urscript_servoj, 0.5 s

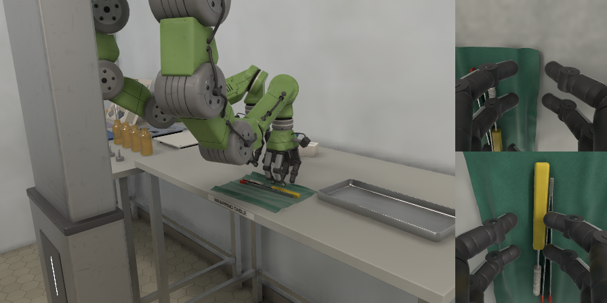R joints -21 -5 37 78 125 141 -40, 456 -53 918, 0 0 -100, -99 -10 0, 24, tips 18 -20 147, 18 20 147, -18 20 147, -18 -20 147. L joints -14 -8 53 63 129 136 -33, 491 98 937, 0 0 -100, 100 8 0, 24, tips 18 20 147, 18 -20 147, -18 -20 147, -18 20 147. Torso joints 809. Base. Camera -350 -847 1321, 59 76 -27, 78 -62 -4
servoj([-0.3667, -0.0951, 0.6422, 1.3636, 2.1837, 2.4659, -0.6953]) # right
rq_move(207) # right
set_thumb([0.018, -0.020, 0.147]) # right
set_index([0.018, 0.020, 0.147]) # right
set_middle([-0.018, 0.020, 0.147]) # right
set_ring([-0.018, -0.020, 0.147]) # right
servoj([-0.2383, -0.1475, 0.9187, 1.0998, 2.2436, 2.3823, -0.5759]) # left
rq_move(206) # left
set_thumb([0.018, 0.020, 0.147]) # left
set_index([0.018, -0.020, 0.147]) # left
set_middle([-0.018, -0.020, 0.147]) # left
set_ring([-0.018, 0.020, 0.147]) # left
set_torso([0.809])
set_base([0.000, 0.000, 0.0000])

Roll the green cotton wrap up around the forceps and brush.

servoj([-0.3000, 0.0600, 0.5725, 1.2397, 2.2388, 2.3888, -0.7060]) # right
servoj([-0.2696, -0.0846, 0.8278, 1.0827, 2.2988, 2.3024, -0.4801]) # left
set_thumb([0.018, 0.020, 0.146]) # left
